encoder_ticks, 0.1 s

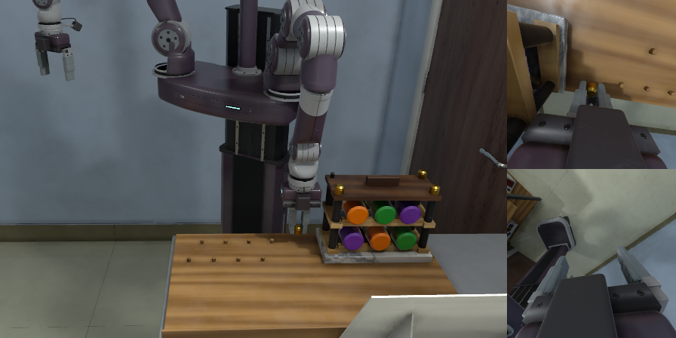R joints 65 19 8 112 0 41 -65, 214 -512 317, 0 0 -100, 0 -100 0, 94. L joints 35 47 34 116 0 -17 -5, 248 322 53, 0 0 -100, 52 -86 0, 21. Torso joints 882. Base. Camera 1273 692 752, -80 -40 -44, -46 89 4
2784,2261,2142,3322,2048,2516,1312,94,2451,2580,2438,3373,2051,1851,1995,21,882,0,0,2048

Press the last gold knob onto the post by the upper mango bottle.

2785,2261,2142,3321,2048,2516,1311,94,2449,2544,2431,3401,2052,1865,1997,0,882,0,0,2048
